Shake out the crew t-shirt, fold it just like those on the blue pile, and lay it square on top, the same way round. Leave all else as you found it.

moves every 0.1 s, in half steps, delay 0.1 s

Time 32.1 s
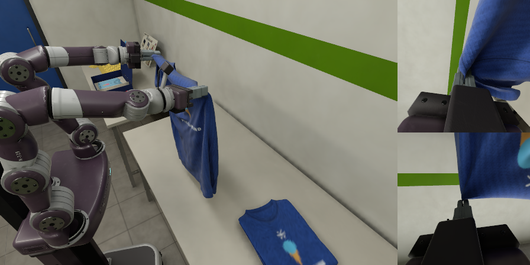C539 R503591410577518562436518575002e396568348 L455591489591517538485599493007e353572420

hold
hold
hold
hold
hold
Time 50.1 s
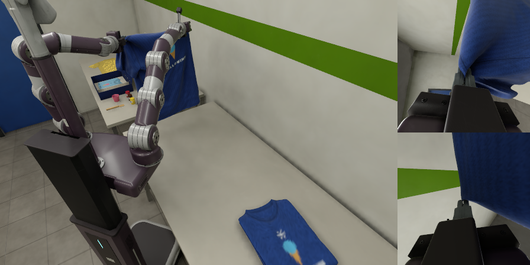C539 R477593609518514597403517515001e452597485 L397593561511514598499599486007e347568452

hold
hold
hold
hold
hold
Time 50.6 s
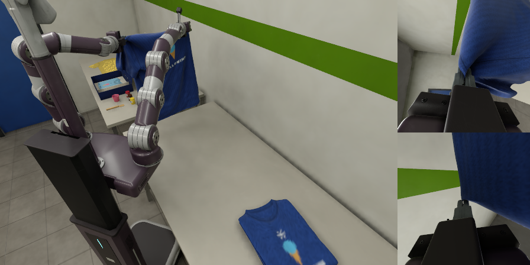C539 R477593609518514597403517515001e452597485 L397593561511514598499599486007e347568452

hold
hold
R501500494 L499500494
R506514485498500498500 L506514485498500498500
R515532474494500499500 L516528472494502497500
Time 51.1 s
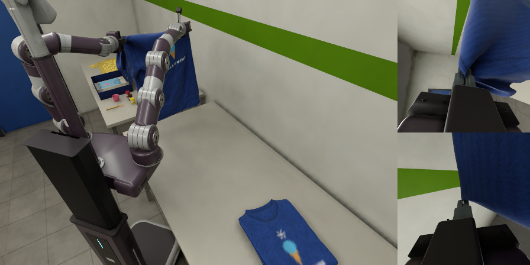C539 R477593608518514597403517515001e452597485 L397593560511514598499599486007e347568452

R525546460490500497500 L525544460490502497500
R532554451488500498500 L528554454488502498500
R535562445487500496500 L529562448485500496500
R536570439487500496500 L531568445483500496500
R536574437487498496500 L531570443483502496500
